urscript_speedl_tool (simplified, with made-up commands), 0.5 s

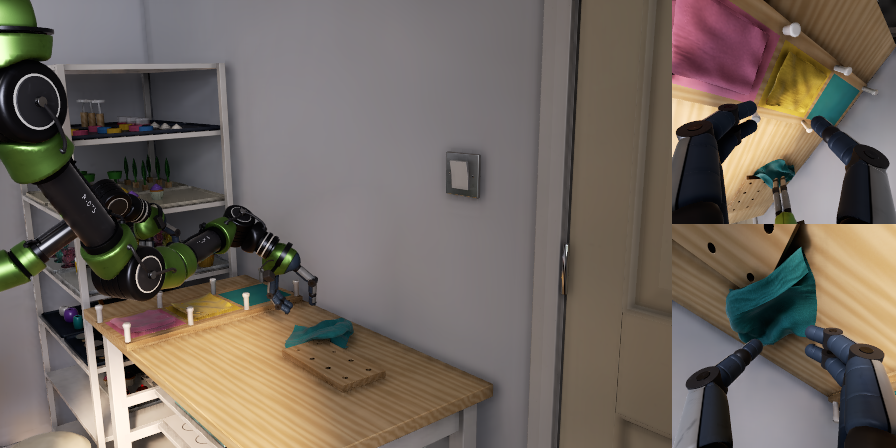R -101 511 1493, 33 94 11, -92 29 27, 47, tips 0 -33 146, 12 31 147, -12 31 147. L -430 431 1602, 25 92 29, 44 -38 82, 60, tips 0 39 145, 12 -38 147, -12 -37 147. Base. Camera 1383, -1 21 98, 100 3 0

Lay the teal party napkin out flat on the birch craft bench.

right: speedl(in_tool([-0.019, 0.012, 0.011, 0.02, 0.03, 0.13]), a=5)
right: rq_move(160)
right: set_thumb([0.000, 0.000, 0.000])
right: set_index([0.000, 0.000, 0.000])
right: set_middle([0.000, 0.000, 0.000])
left: speedl(in_tool([0.000, 0.000, 0.000, 0.00, 0.00, 0.00]), a=5)
left: rq_move(134)
left: set_thumb([0.000, 0.000, 0.000])
left: set_index([0.000, 0.000, 0.000])
left: set_middle([0.000, 0.000, 0.000])
set_base([0.000, 0.000, 0.000])
